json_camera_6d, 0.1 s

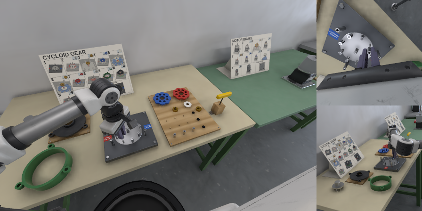R -149 119 521, 0 70 71, -34 67 -66, 11. Base. Camera 535, 0 -70 -72
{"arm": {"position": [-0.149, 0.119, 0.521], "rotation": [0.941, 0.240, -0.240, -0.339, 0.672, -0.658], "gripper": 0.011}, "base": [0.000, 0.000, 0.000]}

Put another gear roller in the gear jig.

{"arm": {"position": [-0.153, 0.130, 0.530], "rotation": [0.940, 0.242, -0.239, -0.340, 0.671, -0.659], "gripper": 0.000}, "base": [0.000, 0.000, 0.000]}
